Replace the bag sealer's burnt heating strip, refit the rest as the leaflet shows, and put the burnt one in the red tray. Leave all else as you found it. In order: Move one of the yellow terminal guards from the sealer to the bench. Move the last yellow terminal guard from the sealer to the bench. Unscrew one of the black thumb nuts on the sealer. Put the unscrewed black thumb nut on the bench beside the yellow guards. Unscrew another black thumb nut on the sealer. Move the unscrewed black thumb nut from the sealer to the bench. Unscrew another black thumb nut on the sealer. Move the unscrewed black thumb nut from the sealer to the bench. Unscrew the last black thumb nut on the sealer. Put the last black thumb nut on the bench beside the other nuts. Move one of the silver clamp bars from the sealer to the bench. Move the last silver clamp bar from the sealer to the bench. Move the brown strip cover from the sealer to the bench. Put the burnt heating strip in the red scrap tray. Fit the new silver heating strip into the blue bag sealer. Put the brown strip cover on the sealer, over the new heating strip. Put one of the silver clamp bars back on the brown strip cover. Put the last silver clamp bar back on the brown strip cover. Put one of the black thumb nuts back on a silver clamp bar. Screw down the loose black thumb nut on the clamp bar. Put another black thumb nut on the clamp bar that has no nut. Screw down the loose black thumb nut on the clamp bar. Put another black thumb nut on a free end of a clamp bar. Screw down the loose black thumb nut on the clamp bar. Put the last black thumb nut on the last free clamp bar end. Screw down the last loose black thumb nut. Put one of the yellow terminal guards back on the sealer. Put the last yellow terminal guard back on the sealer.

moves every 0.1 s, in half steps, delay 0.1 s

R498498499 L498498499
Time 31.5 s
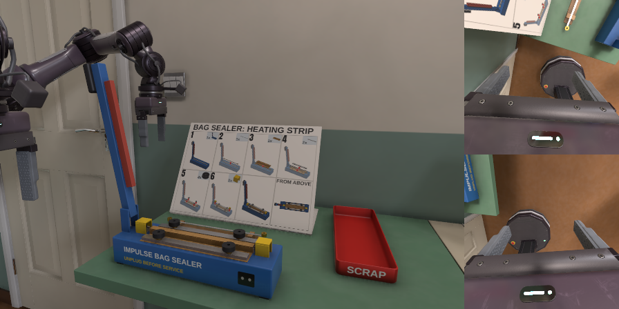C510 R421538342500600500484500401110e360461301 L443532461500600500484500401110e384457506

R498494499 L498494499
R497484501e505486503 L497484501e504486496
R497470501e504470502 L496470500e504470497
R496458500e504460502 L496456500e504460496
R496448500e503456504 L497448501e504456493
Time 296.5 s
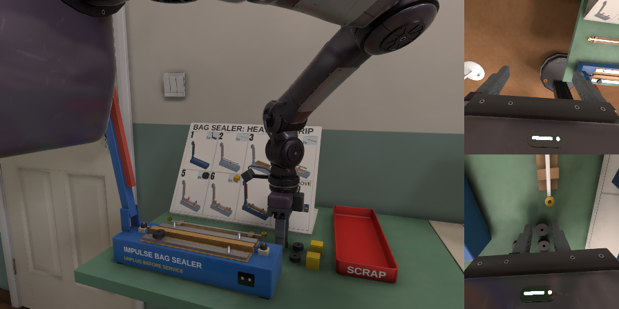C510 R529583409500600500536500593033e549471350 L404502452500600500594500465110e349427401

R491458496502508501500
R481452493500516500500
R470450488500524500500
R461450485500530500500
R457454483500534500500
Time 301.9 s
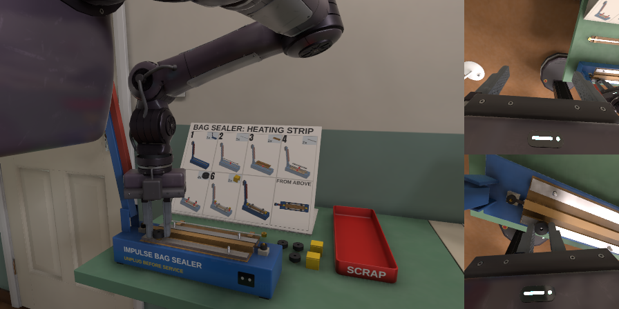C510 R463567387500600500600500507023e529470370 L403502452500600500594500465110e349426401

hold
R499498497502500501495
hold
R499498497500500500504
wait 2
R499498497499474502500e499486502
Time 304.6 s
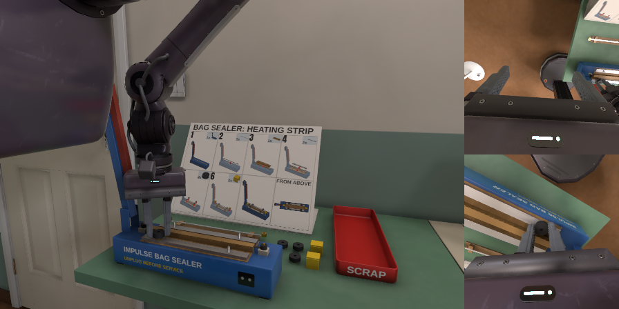C510 R463567388500600501402500480022e514444374 L403502452500600500594500465110e349427401

hold
R502498496500500500500
hold
hold
hold
R501498498500500500500
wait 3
R501498498500500500515
R501498498500500500510
hold
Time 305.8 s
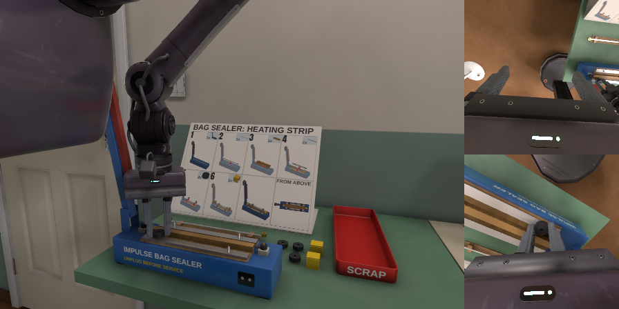C510 R463567388500600501402500479022e514444374 L403502452500600500594500465110e349427401

hold
hold
R502500496
hold
R501500494500518500500
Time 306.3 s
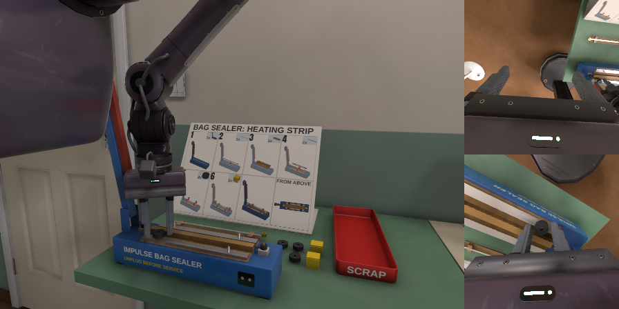C510 R463567388500600501402500479032e514444374 L403502452500600500594500465110e349427401

R501500494498544499500
R501500494499568502500
R502498496500588500500e521524499
R502498496500600500500e519526498
R501500498500602500500e519530498
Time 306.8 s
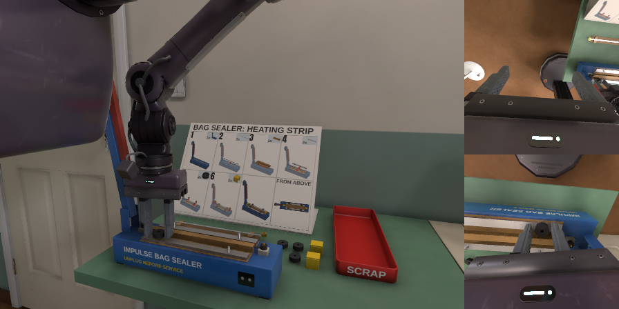C510 R463567387500600500404500529032e517448374 L403502452500600500594500465110e349426401

R499500497500602500500e519532498
R499500497500604500500e517530497
R502500496500604500500
R502498496500602500500
R501498498500602500500
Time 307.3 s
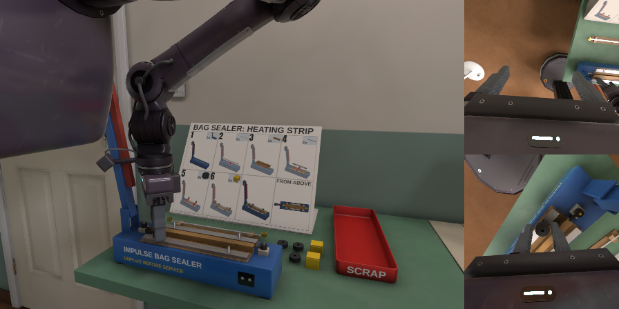C510 R463567387500600500472500596032e523456373 L403502452500600500594500465110e349427401

R499500497500604500500e508526497
R500500496500604500500e508520497
R502498496500602500500
R501500498500602500500
R501502498500604500500
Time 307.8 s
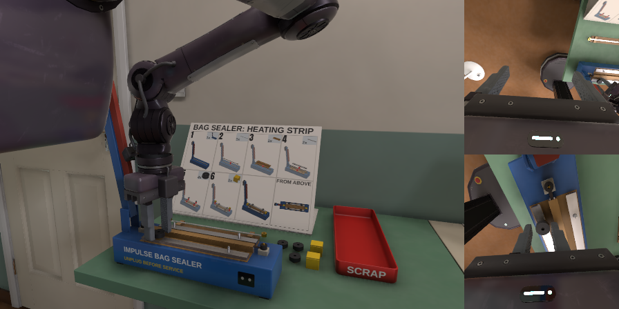C510 R463567387500600500566500575032e527464372 L403502452500600500594500465110e349426402

R501498498500592500500e506518496
R502498496500574500500
R500498496500548500500
R499498497500520500500
hold
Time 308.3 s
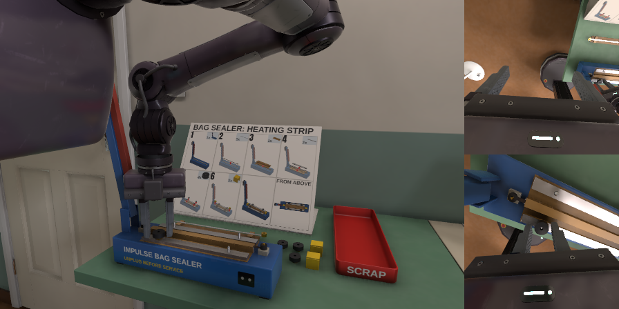C510 R463567387500600500599500511032e529469370 L403502452500600500594500465110e349427401

hold
R502500501
R504500502500500500496
hold
R501498498
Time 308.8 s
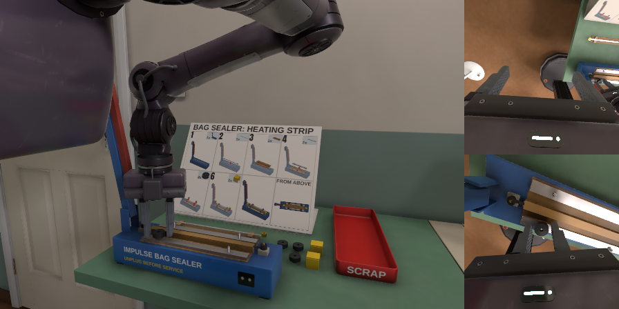C510 R463567387500600500600500507032e529470370 L403502452500600500594500465110e349427401

hold
R501498498500498500496
hold
R501500498500500500496
hold
R502500496502500501496
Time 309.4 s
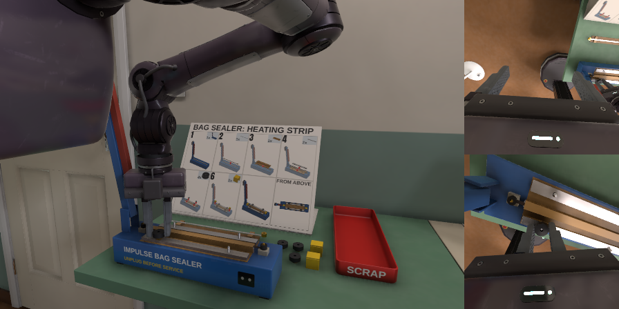C510 R463567387500600499600500507023e529470371 L403502452500600500594500465110e349427401

hold
hold
R502500496500474500500
R502500496500444500500
R501500498500422500500e492480507
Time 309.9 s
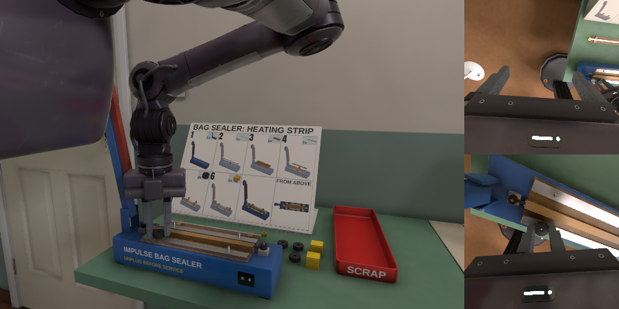C510 R463567387500600500599500516023e529469370 L403502452500600500594500465110e349427401

R501500498500406500506e487474509
R501500498500398500500e488474507
R502500496500396500500e486474506
R502500496500396500500e486474506
R501500498500396500500
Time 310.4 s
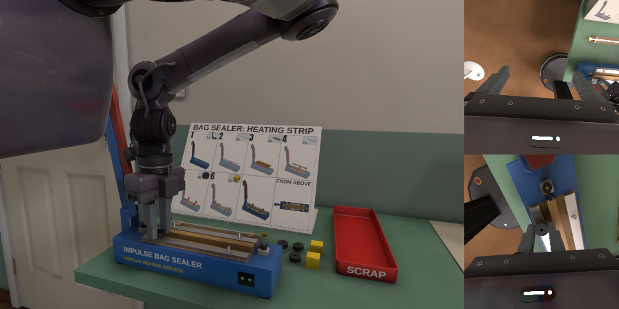C510 R463567387500600500550500587023e526462372 L403502452500600500594500465110e349427401

R501500498500396500500
R501500498500398500500
R501500498502398501500e482470505
R501500498502396501500e478466505
R501500498500396500500e478470505
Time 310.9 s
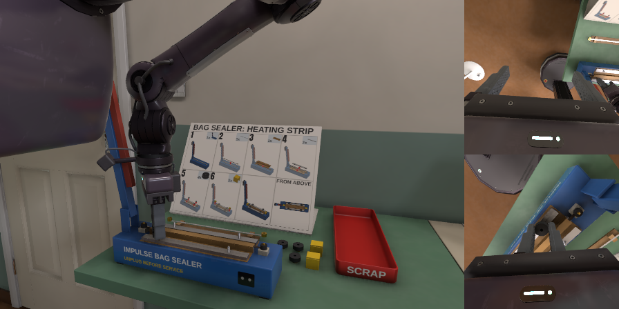C510 R463567387500600500454500589023e522455373 L403502452500600500594500465110e349427401

R501500498500396500500e480474504
R501500498502396501500e479472503
R501500498502400501500
R501500498500414500500
R501500498500434500500
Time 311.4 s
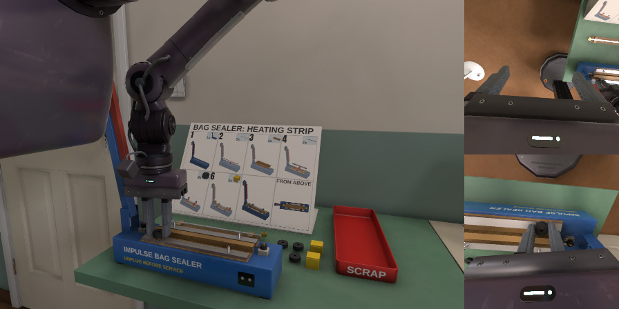C510 R463567387500600500402500519023e516446374 L403502452500600500594500465110e349427401

R501500498502464501500
hold
hold
R501500498500500500514
R501500498500500500509
hold
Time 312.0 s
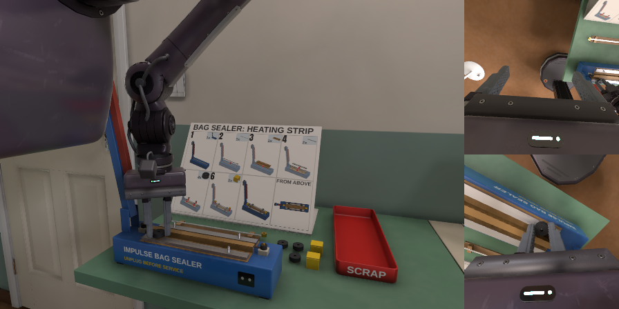C510 R463567387500600500402500479023e514444374 L403502452500600500594500465110e349427401

hold
hold
hold
R502498496500504500500
R502498496500526500500
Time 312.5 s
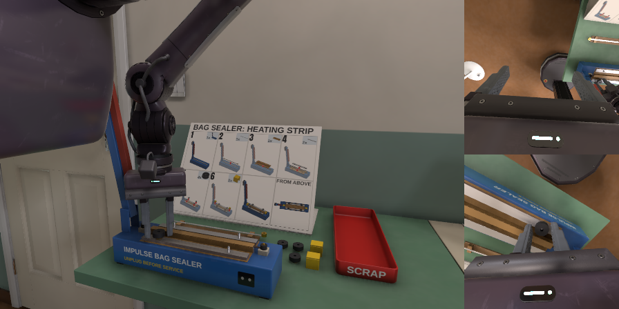C510 R463567387500600500402500479032e514444374 L403502452500600500594500465110e349427401

R501500498502554501500e511514501
R501500498500578500500e515520501
R501498498500594500500e521528499
R502500496501602498500e521532497
R502500496500604500500e520530496
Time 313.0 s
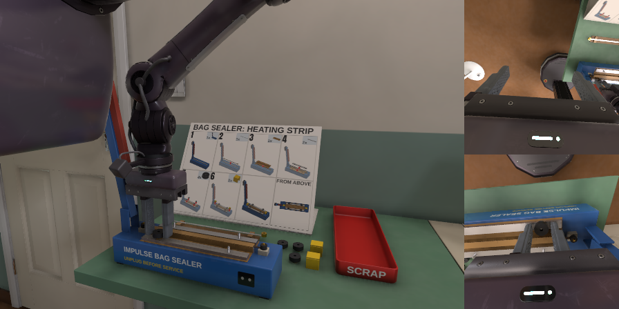C510 R463567388500600500411500545032e518449374 L403502452500600500594500465110e349426402

R502498496500604500500
R501498498500602500500
R501500498500604500500
R502500496500604500500e511526496
R502500496500602500500
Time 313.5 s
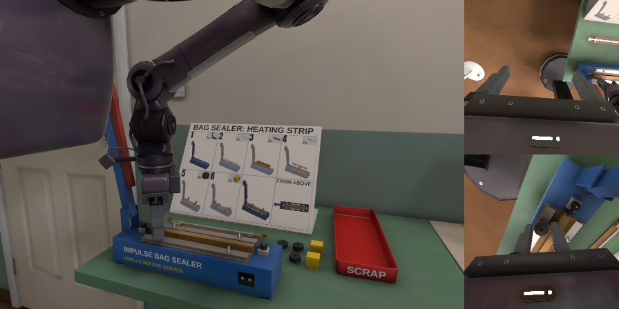C510 R463567387500600500490500600032e524458373 L403502452500600500594500465110e349427401

R499498497500602500500
R501498498500604500500
R502500496500604500500e509524495
R502500496500602500500e506522496
R501498498500600500500e509524495
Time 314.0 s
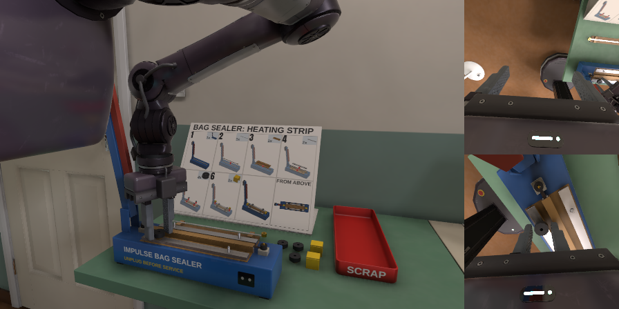C510 R463567387500600500578500562032e527465371 L404502452500600500594500465110e349427401

R501500498500586500500e506520496
R499500497500566500500
R502498496500536500500
hold
R502500496500502500500
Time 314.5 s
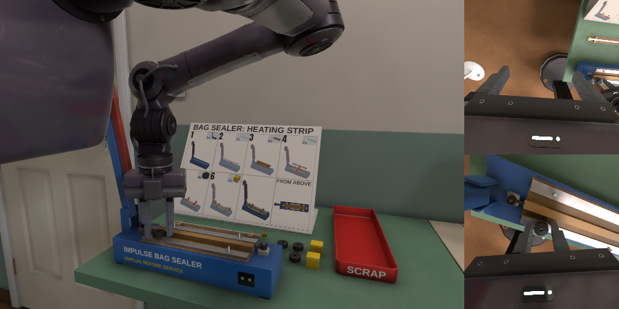C510 R463567387500600500600500507032e529470370 L403502452500600500594500465110e349427401

hold
hold
R498500499
R497500501500498500496
hold
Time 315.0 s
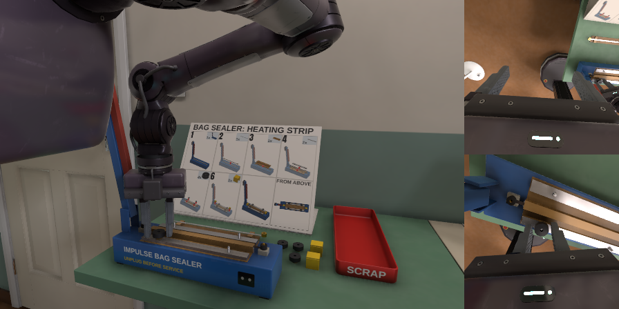C510 R463567387500600500600500507032e529470370 L403502452500600500594500465110e349427401

hold
hold
R502498496500500500496
hold
R499498497500500500496
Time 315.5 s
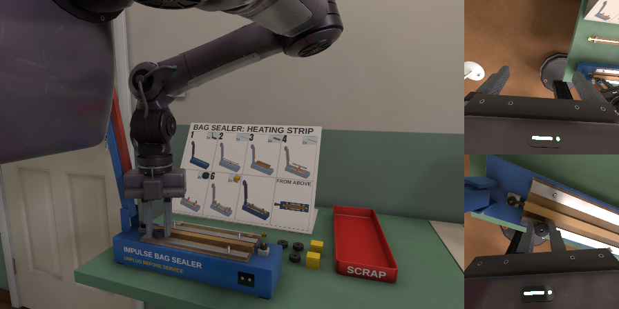C510 R463567387500600500600500507024e529470371 L403502452500600500594500465110e349427401

hold
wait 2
R499498497502474501500
R499498497500444500500
R499498497500422500500
R499498497500406500496e490474506
